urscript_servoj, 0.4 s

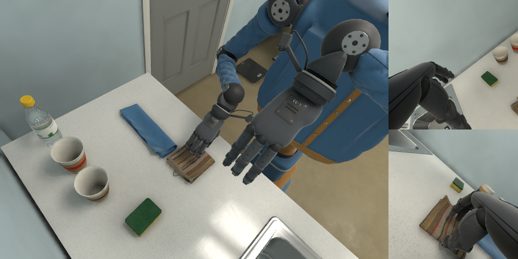R joints -2 31 -29 131 -3 -72 39, 394 -186 49, 18 2 -98, 98 8 18, 45, tips 17 16 124, 26 77 125, 6 77 124, -15 78 121. L joints 107 10 -82 93 -111 95 -99, 497 -28 388, 0 0 -100, -100 0 0, 96, tips 17 13 122, 29 -106 123, 6 -107 125, -18 -107 121. Torso joints 499. Camera 773 19 758, -48 -33 -82, -71 70 13
servoj([-0.0400, 0.5367, -0.5054, 2.2838, -0.0515, -1.2504, 0.6750]) # right
rq_move(136) # right
set_thumb([0.017, 0.016, 0.124]) # right
set_index([0.026, 0.077, 0.125]) # right
set_middle([0.006, 0.077, 0.124]) # right
set_ring([-0.015, 0.078, 0.121]) # right
servoj([1.8722, 0.1777, -1.4339, 1.6268, -1.9311, 1.6560, -1.7336]) # left
rq_move(0) # left
set_thumb([0.017, 0.013, 0.122]) # left
set_index([0.029, -0.106, 0.123]) # left
set_middle([0.006, -0.107, 0.125]) # left
set_ring([-0.018, -0.107, 0.121]) # left
set_torso([0.499])

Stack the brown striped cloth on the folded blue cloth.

servoj([-0.0724, 0.5285, -0.5139, 2.2137, -0.0892, -1.1593, 0.6894]) # right
set_index([0.027, 0.078, 0.124]) # right
set_middle([0.006, 0.078, 0.124]) # right
